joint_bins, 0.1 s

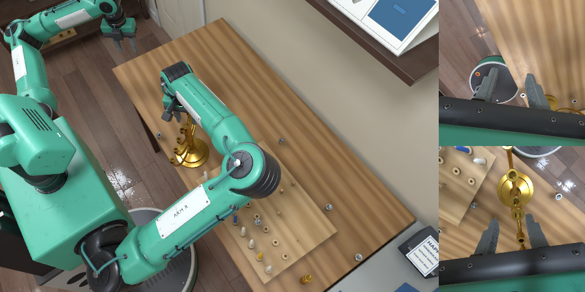R joints 121 10 -103 104 -62 77 44, 455 62 266, 0 0 -100, -68 73 0, 42. L joints 91 80 -68 116 101 -111 90, 445 451 284, 0 0 -100, 80 -60 0, 44. Torso joints 630. Base. Camera 226 -487 1146, 26 40 -88, 81 -58 -3

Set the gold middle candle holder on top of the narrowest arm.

129 139 130 134 128 133 114 98 127 129 127 128 127 129 128 102 130 128 128 128
